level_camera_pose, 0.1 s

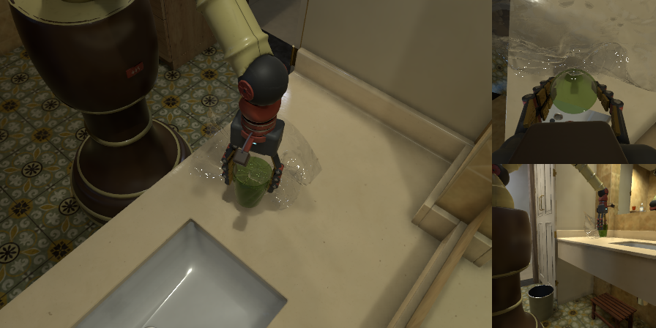R 36 736 497, -3 100 -3, 94 2 -33, 81. Camera 1623, 3 81 59, 100 -3 0
R509684374497600497594502467081

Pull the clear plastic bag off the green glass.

R505684364497600495590501457071
